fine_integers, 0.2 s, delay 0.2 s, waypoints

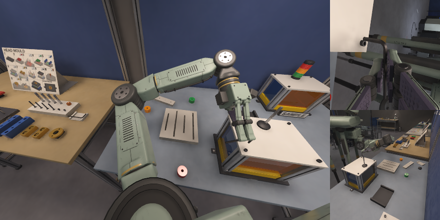R 345 -289 225, -86 13 -49, -49 5 87, 4. Base. Camera 235 -22 502, 69 -19 -70, -27 -96 0
34466,-28853,22457,14931,-16971,-10083,443,0,0,0

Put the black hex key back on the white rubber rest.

37954,-32316,22828,19075,-9692,-6036,0,-47,-37,-6
